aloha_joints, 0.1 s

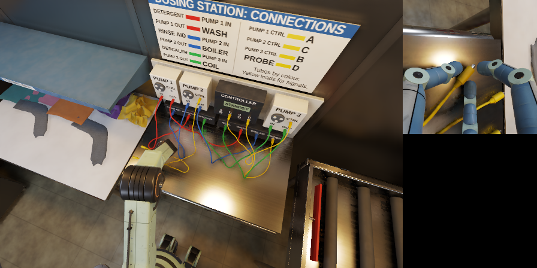R joints -18 38 100 -134 -62 99, 365 305 921, -42 56 -71, 48 80 35, 23, tips 0 -20 147, 17 9 146, -17 10 147. Torso joints 280. Base. Camera 199 -141 1909, 44 20 -88, 38 -93 -2
[-0.319, 0.669, 1.739, -2.332, -1.078, 1.728, 0.16, 0.000, -0.020, 0.147, 0.017, 0.009, 0.146, -0.017, 0.010, 0.147, 0.280, 0.000, 0.000, 0.000]

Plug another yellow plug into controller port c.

[-0.319, 0.672, 1.737, -2.332, -1.074, 1.727, 0.15, 0.000, -0.018, 0.147, 0.015, 0.009, 0.146, -0.015, 0.009, 0.146, 0.280, 0.000, 0.000, 0.000]
